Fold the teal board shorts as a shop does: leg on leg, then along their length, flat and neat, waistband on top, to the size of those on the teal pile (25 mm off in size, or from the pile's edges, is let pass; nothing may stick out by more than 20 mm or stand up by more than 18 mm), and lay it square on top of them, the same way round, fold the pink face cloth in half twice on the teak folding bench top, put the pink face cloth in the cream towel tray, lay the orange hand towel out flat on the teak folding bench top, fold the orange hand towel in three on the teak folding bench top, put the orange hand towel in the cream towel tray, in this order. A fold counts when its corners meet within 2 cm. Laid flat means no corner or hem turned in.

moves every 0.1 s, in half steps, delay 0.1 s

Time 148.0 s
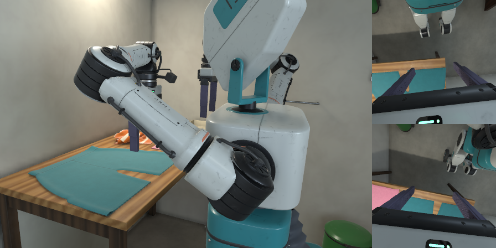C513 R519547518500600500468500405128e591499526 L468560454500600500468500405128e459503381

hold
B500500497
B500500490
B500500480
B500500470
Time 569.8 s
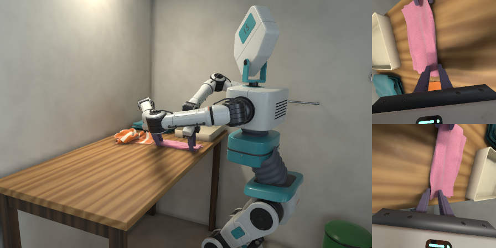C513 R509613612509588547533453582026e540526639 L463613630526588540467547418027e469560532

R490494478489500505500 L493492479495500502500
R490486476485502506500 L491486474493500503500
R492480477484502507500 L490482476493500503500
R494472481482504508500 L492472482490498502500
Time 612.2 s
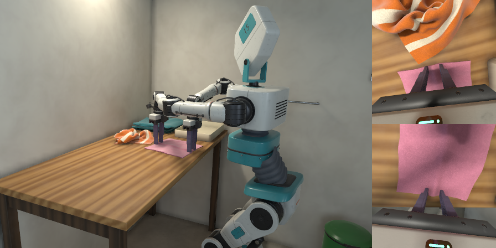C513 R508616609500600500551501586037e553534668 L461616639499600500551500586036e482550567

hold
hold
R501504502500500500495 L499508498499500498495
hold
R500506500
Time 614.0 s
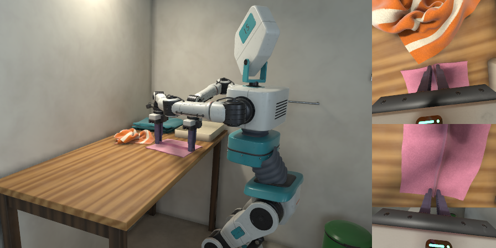C513 R508616609499600500551501586014e553534668 L461616639500600500551500586015e483550567

R501506502499500498493 L500508500500500500493
R501506502499500498493 L500508500500500500493
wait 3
L500510500
hold
L500508500
hold
hold
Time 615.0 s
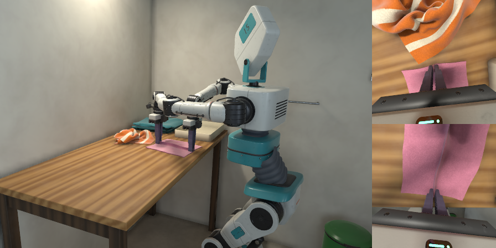C513 R508616609499600499551501586007e553534668 L460616639500600500551500586008e482550567

hold
hold
hold
hold
hold
hold
L500510500
hold
L500508500
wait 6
L500510500
hold
L500508500
hold
hold
hold
hold
L500510500
hold
L500508500
hold
hold
hold
hold
L500510500
hold
L500508500
hold
hold
hold
hold
L500510500
hold
L500508500
hold
hold
hold
hold
L500510500
hold
hold
R502502499 L500506500
R502498499 L500502500
R500490500502498499500 L500494500
R500482500 L500486500
R500474500 L500476500
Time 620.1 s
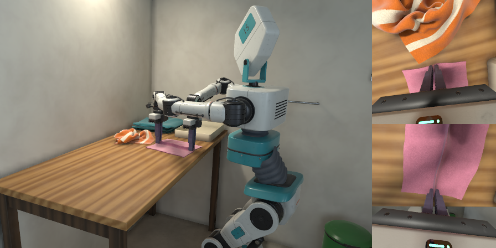C513 R508615609500600500550500586006e553533668 L460615639500600500551500586007e482549567

R501470502502500499500 L500468500
R501468502504500498500 L500466500501498497500
R501466502504498498500 L501466502505498496500
R502466504505498496500 L501466502505498498500
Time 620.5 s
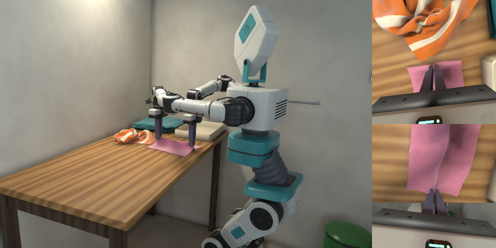C513 R508608610500600502550498587006e553530667 L460608639501600501550499587007e482546567

R504466505505498496500 L501466502505498498495
R504466505505498498500 L501466502505498496500
R504468505505498498500 L503468501505498496500
R504470505505498496500 L503468501
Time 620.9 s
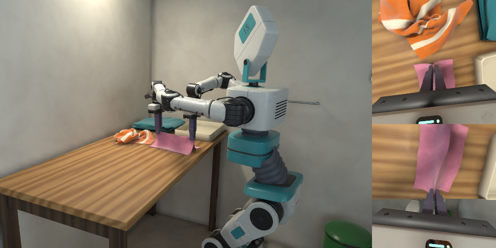C513 R509601611502600505549495587006e553525666 L461601639503600504549495587007e481543565

R505468507505498496500 L501468502505498498500
R507468510507498497500 L502468505507498497500
R507468512509496496500 L503468507508496494500
R508468514508496494500 L506466508508496494500
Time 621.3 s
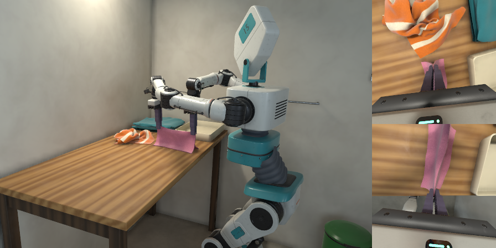C513 R510593612505599510547489588006e553521664 L461593640505599509547489587005e480540563

R508466518508496494500 L505466511509496496500
R511468521509496496500 L506468515509496496500
R512470523509496496500 L509472516508496494500
R512476523508496494500 L509476516508496494500
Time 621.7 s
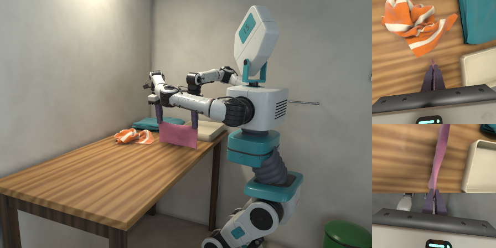C513 R512585617508598517543481588006e554517663 L463586642509598516544482588005e479537562

R511482526508496494500 L507480516509494496500
R512488527511496495500e510480498 L508488518511494495500
R512492527511496495500e511476495 L509492520511496495500
R513494529511496495500e511474495 L510496524511498495500
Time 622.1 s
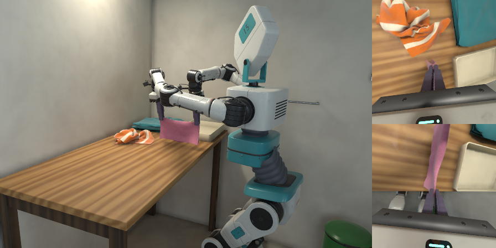C513 R515582622511597523540475588006e556513663 L464582646511597522540475588005e479537561

R516496532511496495500e511480500 L511496526511496495500
R515496535511498495500e512486503 L512496527513496494500
R516496537513498494500e513482499 L513498529513496494500
R516498537513496494500e515474494 L514498531513496494500
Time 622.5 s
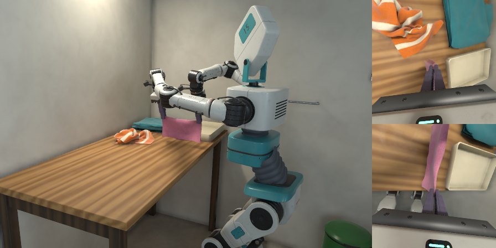C513 R518581630514594532536465586006e559509663 L467581652514594532536465586005e479538561

R515498535511496495500e514480496 L514498531513496494500
R515498535510496493500e510490502 L514498531511498495500
R513500536511498495500e512484502 L512500532509498496500
R514506537509498496500e516478497 L513504534509498496500
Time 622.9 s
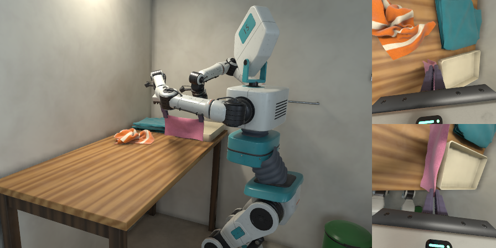C513 R522580638517590541532456584006e562505662 L470581659517590540533457584005e479540562

R515510535507498497500e515486504 L513510534509498496500
R512514527507500497500e508500508 L512516527507498497500
R507518521505500498500e499506503 L506518519508498499500
R502524505504500498500 L501524506
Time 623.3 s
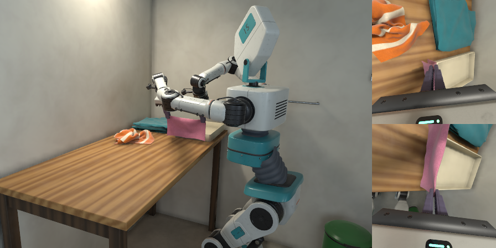C513 R524582644518587545531451582006e564502663 L473583665519588544531452582005e481542565

R497528493 L497528493502500499500
R494526485 L494526485
R491518480 L492520482
R491512475 L489514474
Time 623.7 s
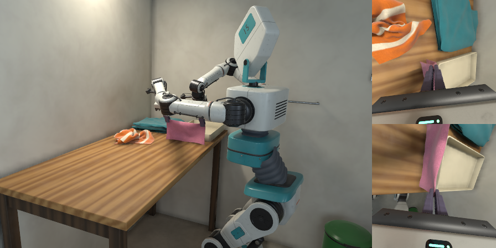C513 R524588643519586547530450581006e561504662 L472589664519586546530450581005e479547562

R489510470 L489510470
R486510469 L488510468
R487510466 L487508466
R487510466 L486508467
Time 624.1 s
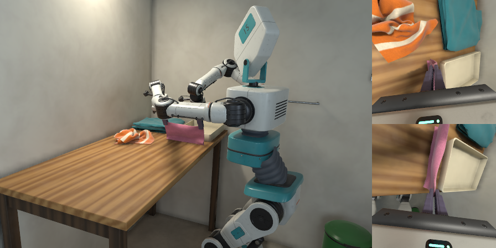C513 R521591637519586547530450581006e557506657 L469592657519586547531450581005e476549556

R487510466 L486510469
R487512471 L489514470
R488514473498498501500 L490514472
R488516473 L488516473497500499500
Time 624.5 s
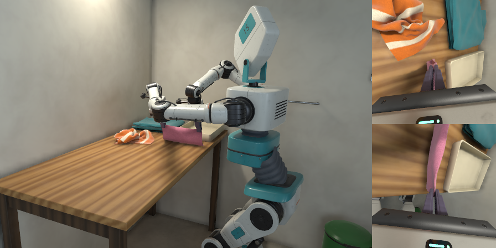C513 R519593630519586547530449581006e552508652 L467594651519586547530450581005e472552549

R490518472 L488518473
R491520474 L491520474
R489520474498500501500 L489520474
R489520474 L490520476498500501500
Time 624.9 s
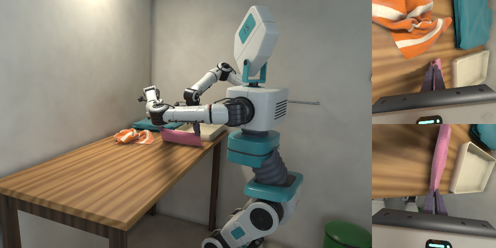C513 R516597623519587546530450581006e548511647 L464598644519587546530451581005e471554543

R490522476498500501500 L490522476
R490522478 L491522475
R492522477498500501500e485522487 L491522475
R492524477e484526489 L493524479498500501500
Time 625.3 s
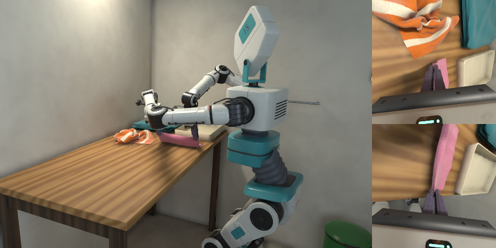C513 R514602618518587545530451582006e545515643 L462603639519587545531452582005e470557538

R491526480499500503500 L491526480
R491528480 L491526480
R491528480498500501500 L491526480500500500500
R492526482 L492526482
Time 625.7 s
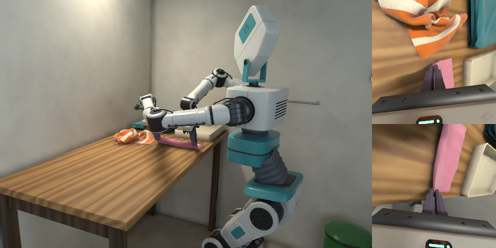C513 R512608613518588545531452582006e542520639 L460609634518588544531452582005e469559534

R493524484e490528491 L493526484
R495522485e489532496 L495522485
R495518489e492526497 L497518488
R497512493e496520500 L497510493
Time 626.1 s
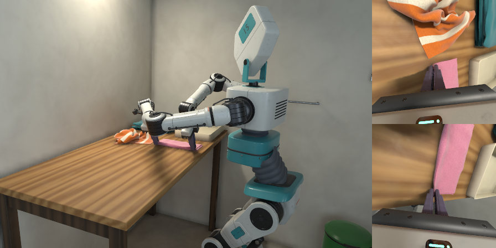C513 R510613610518588544531453582006e539526637 L459614631518588544531453582005e469562530

R498508495e497518503 L498508496498500501500
Re499508503 L499504498
hold
hold
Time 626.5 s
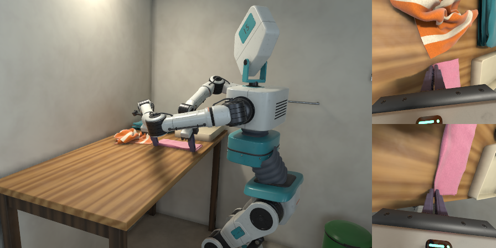C513 R510615609518588544531453583006e538529637 L458615630518588543531453583005e469562529

R502498504500500500510 L502498504500500500511
R503494507500500500520 L501494508500500500522
R504494509 L503494512
R504496509 L504496509
R502498505
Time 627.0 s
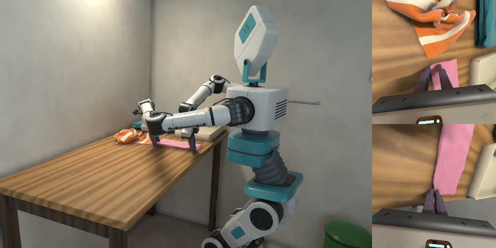C513 R510614610517588544531453583006e539528638 L459614631518588543531453583026e469562531

R498498501
R495496489495500502500 L496496491
R492494477487502506500 L491492480496500502500
R490488476485502506500 L489486474495500502500
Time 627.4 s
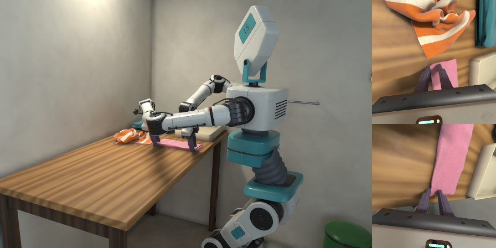C513 R510613610517589543531454583026e539528639 L459614631518588543531453583027e469562531

R490480478484500507500 L490480476493502503500
R494472481482504508500 L491472480492504506500
R495468489482508510500 L496466486492506508500
R501478502486510508500 L498476490496510506500
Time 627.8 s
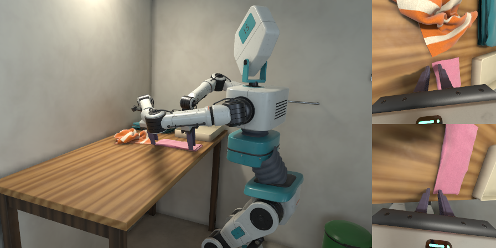C513 R508609605512594531535467588026e541525644 L456609626515591538534459585027e468558529

R506492513490514507504 L498492495498514505503
R504498520492518508500 L498500496501518506500
R503496523492520508506 L502498495501520508506
R503496523491522508500 L501496493501520508500
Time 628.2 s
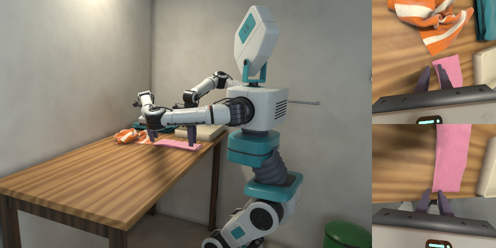C513 R509606607508597521546477586030e545523653 L456606624515592535544462581027e468556530

R503496523491524508503 L501496493501522508509
R502496525490524507500 L503496492502524510500
R500496526488526507504 L505496491500524511504
R498498525488528507500 L506498489500526511500
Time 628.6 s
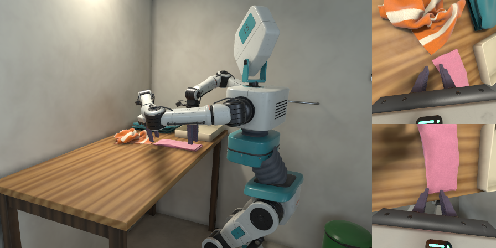C513 R509605612505599513562487577035e551523662 L457605623514593534560465572036e468555529

R497498528488530507503 L509498490500528511503
R495496528485530506500 L509498490500528511500
R494496527485530506500 L511496491500530511504
R494498522489526505500 L514498492502530510500
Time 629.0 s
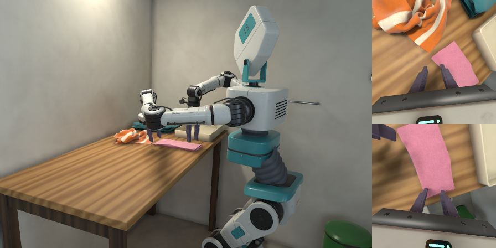C513 R509604618501600503577497564042e559524672 L458605621513594532575470559043e468554527

R495500518490520502504 L516498491502530510503
R496500515492516501500 L518498490500532511500
R496500515493516503500 L518500490500532511504
R496500515492516501500 L520500491500530511500
